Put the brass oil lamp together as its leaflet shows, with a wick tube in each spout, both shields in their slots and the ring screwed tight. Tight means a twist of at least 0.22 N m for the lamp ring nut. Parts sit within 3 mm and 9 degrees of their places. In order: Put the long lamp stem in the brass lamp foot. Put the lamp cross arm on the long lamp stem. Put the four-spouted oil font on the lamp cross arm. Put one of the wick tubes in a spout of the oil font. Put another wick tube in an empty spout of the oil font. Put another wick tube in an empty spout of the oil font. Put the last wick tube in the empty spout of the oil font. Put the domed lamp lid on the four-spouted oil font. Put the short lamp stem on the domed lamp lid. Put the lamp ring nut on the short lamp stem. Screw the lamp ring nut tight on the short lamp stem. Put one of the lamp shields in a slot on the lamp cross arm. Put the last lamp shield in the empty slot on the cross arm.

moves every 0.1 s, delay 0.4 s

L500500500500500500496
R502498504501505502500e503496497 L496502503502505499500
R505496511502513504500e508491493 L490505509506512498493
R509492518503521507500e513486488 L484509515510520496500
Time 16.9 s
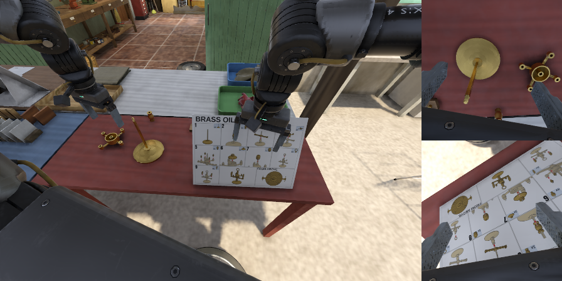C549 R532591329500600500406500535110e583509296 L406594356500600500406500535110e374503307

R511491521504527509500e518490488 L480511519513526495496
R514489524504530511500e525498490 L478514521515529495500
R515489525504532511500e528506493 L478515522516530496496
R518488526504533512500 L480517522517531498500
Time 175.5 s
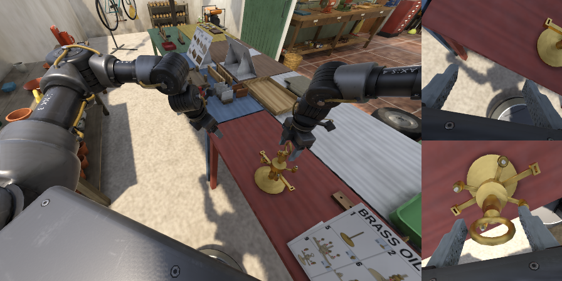C549 R571620344500600501516500401067e599521296 L501612365538587531562500422084e415546351

R500500500500561500500
R500500500499563500500e505513501
R500501500500562500500e506512500
R500501500501562500500e506512500
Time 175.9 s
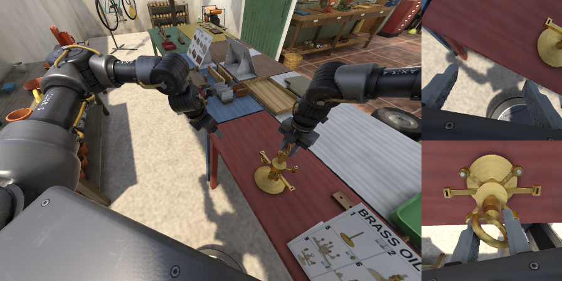C549 R571621344500600501551501414023e600523296 L501612365538587531563500422084e415546351

R500500500501562500500e507513500
R500500500501562500500e504506500
R500501500501562500500e503503500
R500501500501562500500e500498499
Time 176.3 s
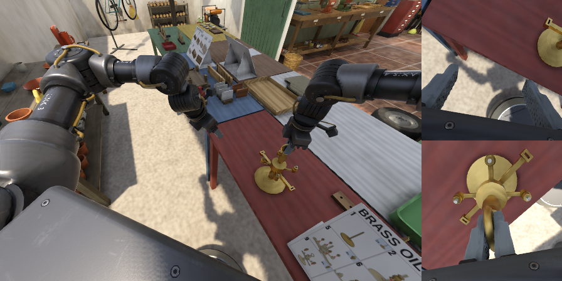C549 R571620343501600500473500404008e603527296 L501612365538587531563500422084e415545351

R500501500501558500500e501501499
R500501500501539500500
R500500500501518500500
hold
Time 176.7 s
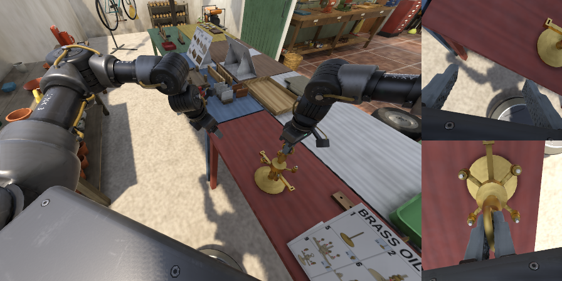C549 R571621344501600500411500454008e604531297 L501612365538587531562500422084e415546351

hold
hold
hold
hold
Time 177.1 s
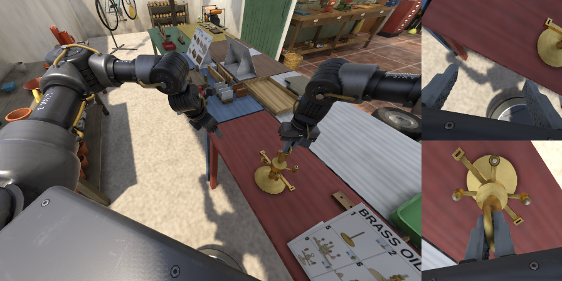C549 R571620344500600499400500507008e604530296 L501612365538587531563500422084e415545351

R500501500
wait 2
R500501500501477500540
R500500500501454500540
R500500500501439500540e496486499
R501499500501438499540e494484499
R500499500500439499528e493484499
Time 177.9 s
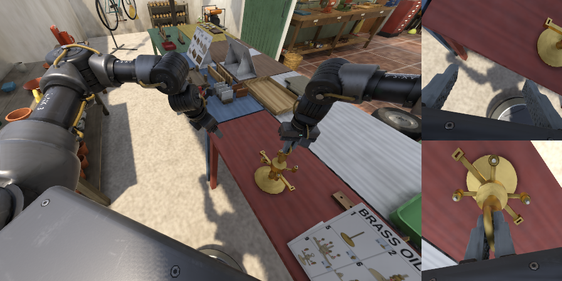C549 R571620344500600500400500507008e604531296 L501612365538587531563500422084e415545351

R500500499500439500500e493487499
R500500500500438500500e492486499
R500500500500439500500
R500499500500439500500e496493500
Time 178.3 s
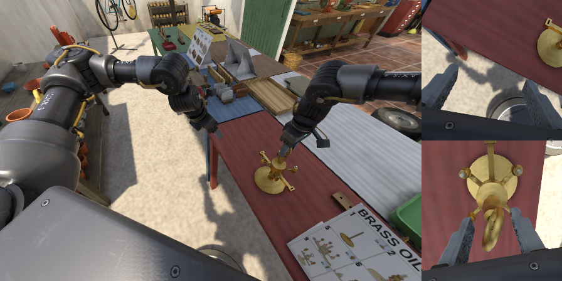C549 R571621344501600501424501435056e603527296 L501612365538587531562500422084e415546351

R500499500500439500491e499497500
R501500500500438499500e501501500
R501501500500446499460e500502500
R500500500500483500460
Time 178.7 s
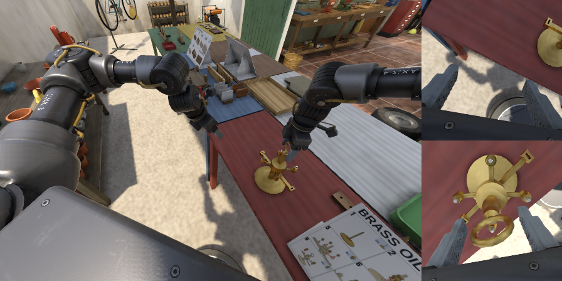C549 R571621343500600500495501400067e600522296 L501612365538587531563500422084e415546351

R500500500500527500460
R500500499500555500469
R500500499500562500500
R500500499501562501500
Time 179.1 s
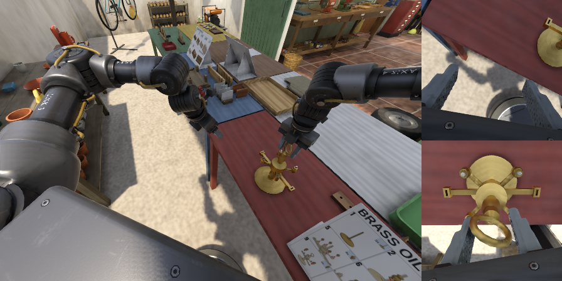C549 R571621343500600501564500424037e599521296 L501612365538587531563500422084e415546351

R500500500501562501500e507512500
R500500500501562501500e506511500
R500500500501562501500e505509500
R500500500501562500500e503505500
